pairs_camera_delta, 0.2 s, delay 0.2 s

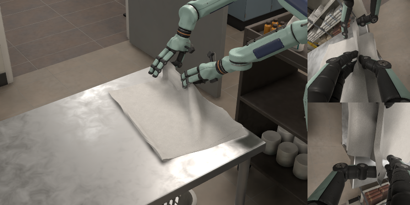R 68 -132 2260, -32 88 35, -74 0 -67, 37, tips 0 31 132, 15 91 178, -15 91 178. L 139 -85 2134, -69 29 66, 71 11 69, 0, tips 0 6 177, 15 -8 180, -15 -5 179. Camera 1191, 0 -82 -57

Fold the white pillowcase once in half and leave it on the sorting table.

R: position x=-3 y=-9 z=+7 rotation rx=-1.3 ry=+1.4 rz=-0.1 grip=-1 thumb thumb_x=+0 thumb_y=+2 thumb_z=-4 index index_x=+0 index_y=+0 index_z=+0 middle middle_x=+0 middle_y=-1 middle_z=+0 | L: position x=+4 y=+7 z=-4 rotation rx=-0.5 ry=-0.1 rz=-0.3 thumb thumb_x=+0 thumb_y=-25 thumb_z=-14 index index_x=+0 index_y=+21 index_z=-11 middle middle_x=+0 middle_y=+20 middle_z=-10
